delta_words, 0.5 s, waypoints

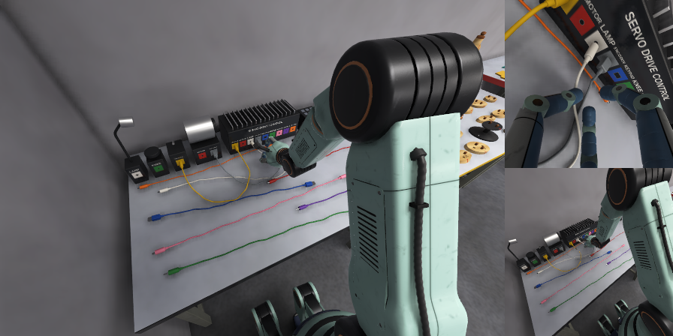R 65 546 578, -26 57 78, 77 -36 53, 23, tips 0 -17 147, 21 12 147, -14 9 146. Base. Camera 593, 0 75 67, 100 0 0

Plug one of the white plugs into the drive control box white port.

R left 3 up 6 away 1 tipaway 1 ccw 1 tipright 2 open 2t500500500i502501500m500500500 B499500500
